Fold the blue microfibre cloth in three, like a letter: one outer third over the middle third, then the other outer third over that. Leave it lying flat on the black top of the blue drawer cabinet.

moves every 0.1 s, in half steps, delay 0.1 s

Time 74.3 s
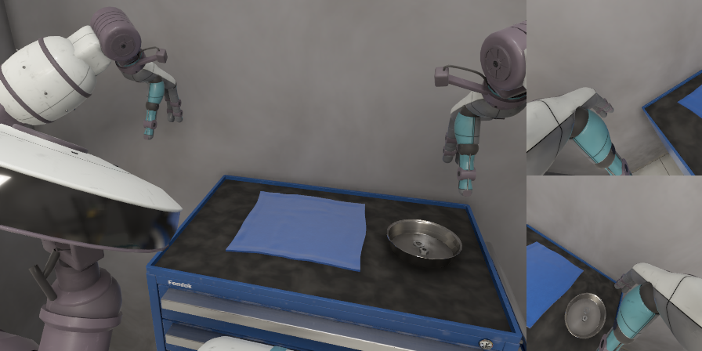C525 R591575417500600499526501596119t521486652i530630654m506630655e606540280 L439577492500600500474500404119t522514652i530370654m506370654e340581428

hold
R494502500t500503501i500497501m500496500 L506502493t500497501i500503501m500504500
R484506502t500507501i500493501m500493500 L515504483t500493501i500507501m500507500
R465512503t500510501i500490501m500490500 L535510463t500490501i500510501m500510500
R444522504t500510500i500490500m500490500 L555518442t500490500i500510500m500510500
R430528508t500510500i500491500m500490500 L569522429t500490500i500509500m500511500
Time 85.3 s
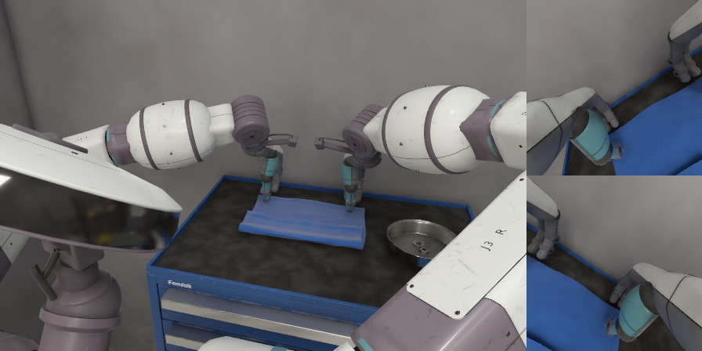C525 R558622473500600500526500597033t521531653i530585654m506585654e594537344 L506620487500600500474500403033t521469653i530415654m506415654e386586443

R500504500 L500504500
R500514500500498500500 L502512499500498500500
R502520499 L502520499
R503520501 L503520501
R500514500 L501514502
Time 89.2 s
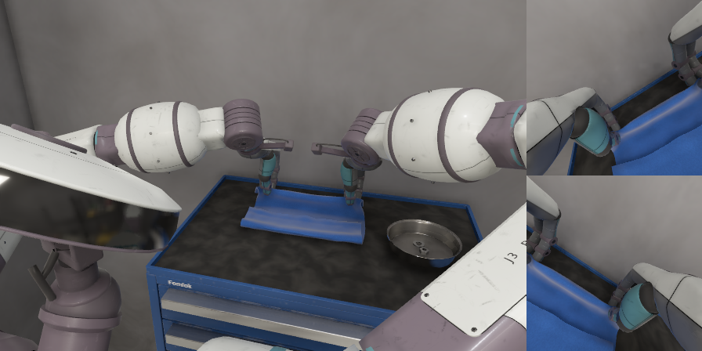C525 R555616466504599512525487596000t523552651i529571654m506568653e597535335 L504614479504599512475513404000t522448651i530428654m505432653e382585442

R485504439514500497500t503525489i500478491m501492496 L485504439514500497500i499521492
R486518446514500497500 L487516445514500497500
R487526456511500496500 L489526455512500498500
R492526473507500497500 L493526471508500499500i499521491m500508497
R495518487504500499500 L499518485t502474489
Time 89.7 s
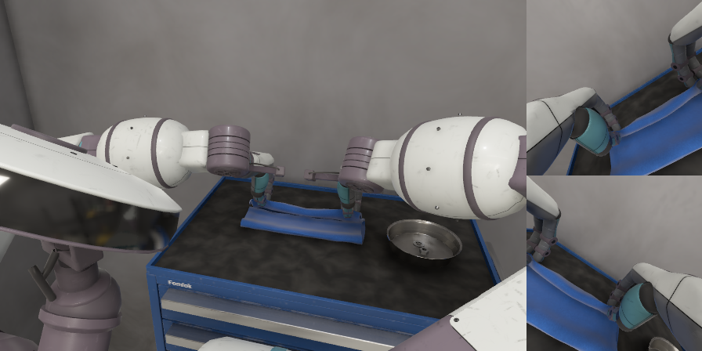C525 R552618452507597525524474593000t524552651i532571655m506566653e604540322 L501617466508596525476527407000t523448651i530429655m506432653e376585441

Rm500493497 L500508496
R501502497500500500500 L499502498i498522491m501507496
Lt502474488m501508496
R500500500t501526489
hold
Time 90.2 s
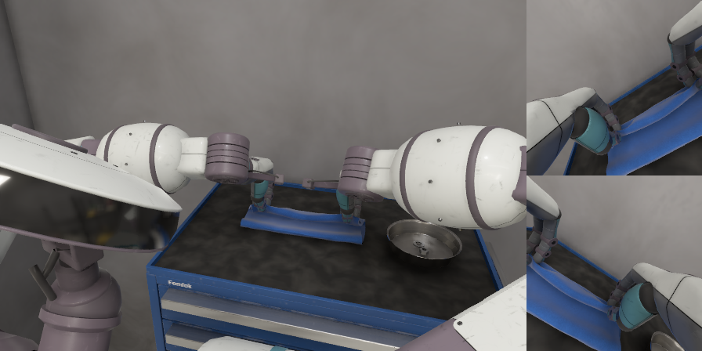C525 R552619451507596526524473593000t524552651i532571655m506566653e605542321 L501618464507596526476527407000t524448651i532429655m506433653e376586441

Rt501520491i497482493m500496498 Lt501479490i497518492m500504497
Rt499502498i498496497m500507500 Lt499497498i497503497m500493500
Rt498483501i499511499m500515501 Lt498517501i498489499m500484501
Rt498477502i500515500m500516501 Lt498523502i499485500m500484502
Rt499477502i500516501m500515502 Lt499524502i500485501m500486501
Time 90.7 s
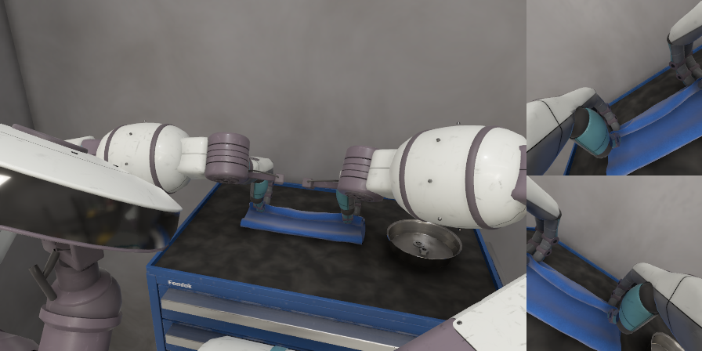C525 R552620451507596526524473593004t523549651i530573654m506573653e605541321 L501618465507596526476527407005t522451651i530426653m506426653e376586441

Rt499490501i500507501m500508501 Lt499511501i500493501m500493501
Lt500503500m500497500
Lt500499500
Li500501500
hold
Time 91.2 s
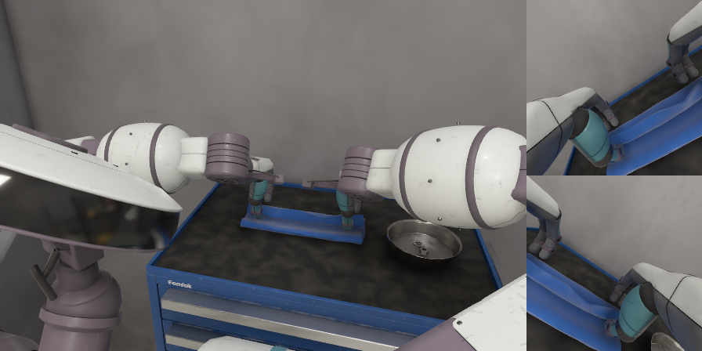C525 R552620451507596526524473593039t521528653i530588655m506587654e605541321 L501618465507596526476527407039t521472653i530412655m506413654e376586441

R500498500490500502500 L500498500493500503500
R501494502477500507500 L501492502477502507500e511486500
R499494498467502508500 L499492498467502508500e515484501
R496498489463500510500 L496496489463500510500e518488502
R492500473467500508500 L492502473467500508500
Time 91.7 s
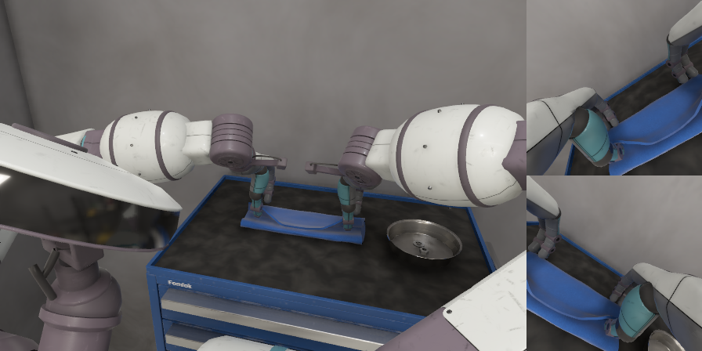C525 R551619450503600509526491596039t521528653i530588655m506587654e602536324 L501618463502600509474510404038t521472653i530413655m506413654e377584441

R490500457475500507500 L490500457475500507500
R485498439484500504500 L485498439487500505500
R481496424 L482496425494500502500e490490497
R479490416 L479490418
R479484416 L479484416
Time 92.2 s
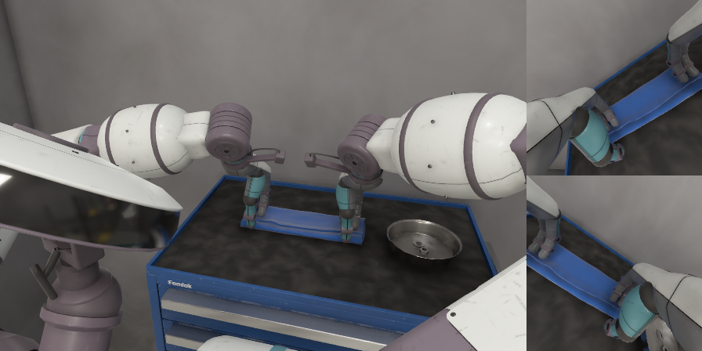C525 R547619435498600493526507596039t521528653i530588655m506587654e601533319 L497618449498600494474494404038t521471653i530413655m506413654e378584442

R484470425 L480468426e489458494
R489448438 L480448441
R496422450 L479422457e486412480
R502404461 L481406467e478390470
R506400470 L481396477e482400469
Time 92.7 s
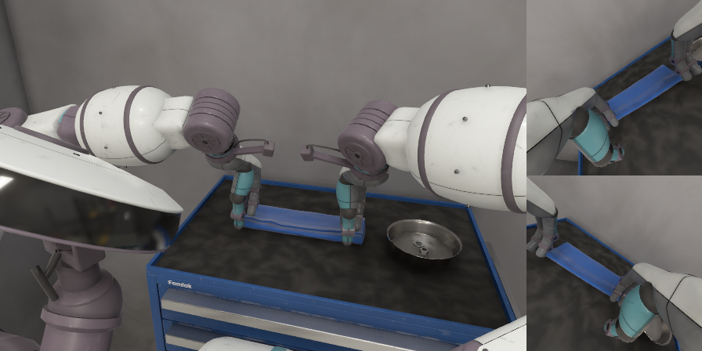C525 R544606418498600494526506596039t521528653i530588655m506587654e604535303 L491605433498600494474494404038t521471653i530413655m506413654e375572439

R510404477 L481402484e487436477
R510422488 L484422493e492460484
R509444495 L490446497
R506466498 L494468500
hold
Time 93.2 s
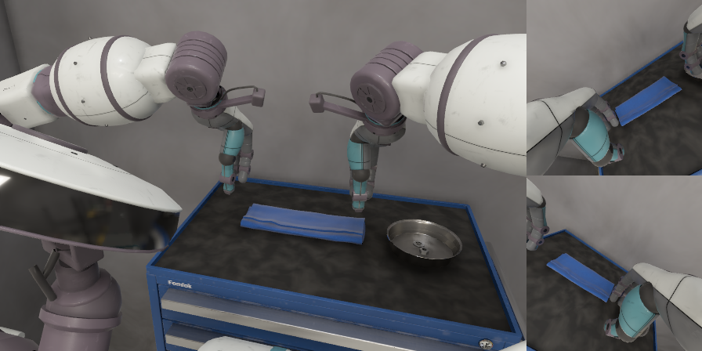C525 R546586414498600493525507596039t521528653i530588655m506587654e603532294 L487584429498600494474493404038t521471653i530413655m506413654e372555433

L500498500
hold
hold
hold
hold
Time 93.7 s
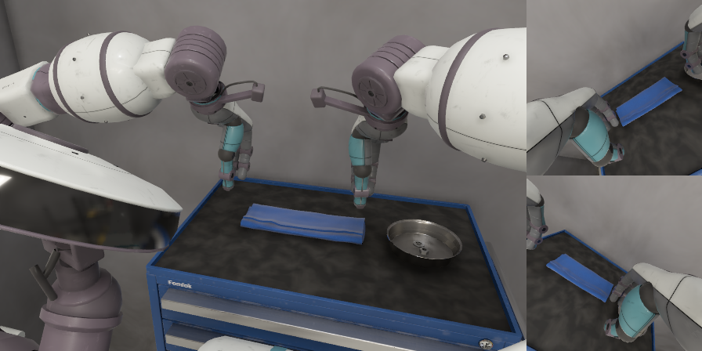C525 R546585414498600493526507596039t521528653i530588655m506587654e603532294 L487583429498600494474493404038t521471653i530413655m506413654e372554433

hold
hold
hold
hold
hold
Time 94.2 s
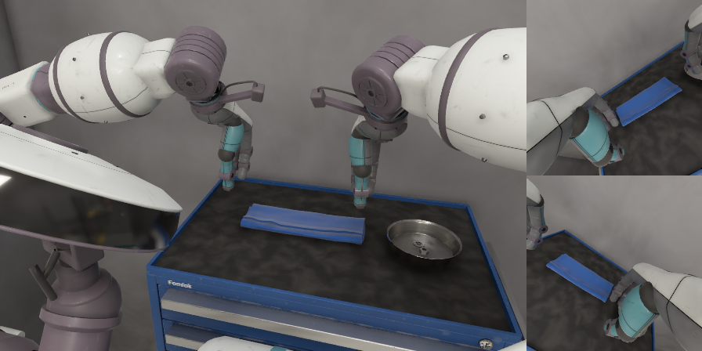C525 R546585414498600493526507596039t521528653i530588655m506587654e603532294 L487583429498600494474493404038t521471653i530413655m506413654e372554433

hold
hold
hold
hold
hold
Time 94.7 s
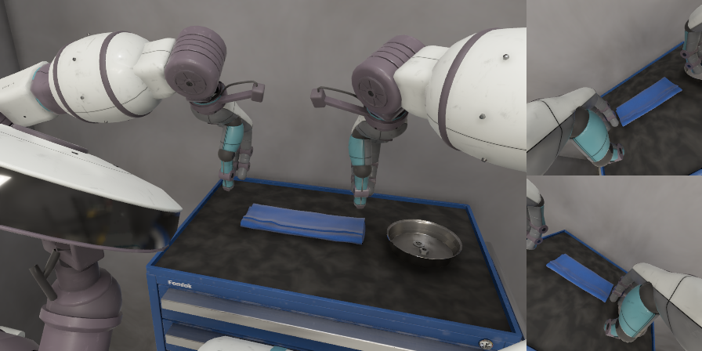C525 R546585414498600493526507596039t521528653i530588655m506587654e603532294 L487583429498600494474493404038t521471653i530413655m506413654e372554433

done
